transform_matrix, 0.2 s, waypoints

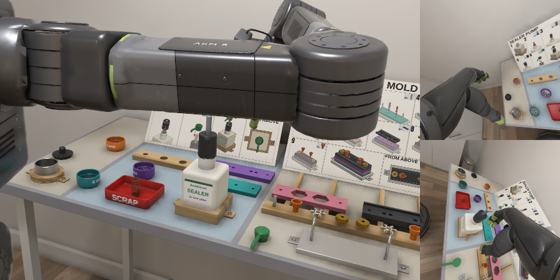R 298 -476 251, 1 0 -100, 82 58 1, 51, tips 15 14 124, 23 80 125, 6 80 125, -10 40 66, -21 39 59. L 497 -81 472, 0 0 -100, -100 0 0, 96, tips 15 12 123, 21 -106 124, 4 -106 125, -13 -107 122, -28 -104 102. Camera -523 -413 516, 93 0 -36, 2 -100 5
right matrix: -0.575 0.818 0.005 0.298 0.818 0.575 0.002 -0.476 -0.001 0.006 -1.000 0.251; gripper: 0.051; thumb: 0.015 0.014 0.124; index: 0.023 0.080 0.125; middle: 0.006 0.080 0.125; ring: -0.010 0.040 0.066; little: -0.021 0.039 0.059
left matrix: 0.000 -1.000 -0.004 0.497 -1.000 0.000 0.004 -0.081 -0.004 0.004 -1.000 0.472; gripper: 0.096; thumb: 0.015 0.012 0.123; index: 0.021 -0.106 0.124; middle: 0.004 -0.106 0.125; ring: -0.013 -0.107 0.122; little: -0.028 -0.104 0.102

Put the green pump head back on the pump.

right matrix: -0.664 0.747 0.002 0.261 0.747 0.664 -0.004 -0.517 -0.004 -0.002 -1.000 0.190; gripper: 0.052; thumb: 0.015 0.013 0.124; middle: 0.006 0.081 0.125; ring: -0.010 0.041 0.066
left matrix: 0.001 -1.000 -0.002 0.498 -1.000 -0.001 0.001 -0.081 -0.001 0.002 -1.000 0.471
